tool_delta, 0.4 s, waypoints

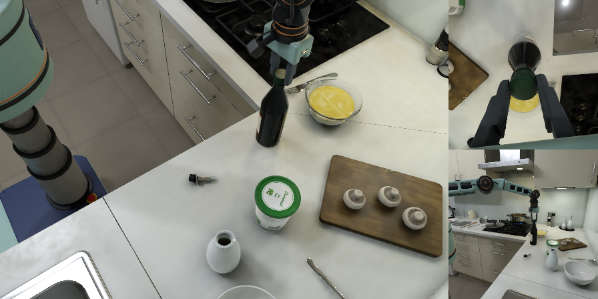R 137 575 564, 3 100 -1, -65 3 76, 30. Camera 794, 2 83 55, 100 -3 0

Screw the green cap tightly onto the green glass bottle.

R498497503500500493470
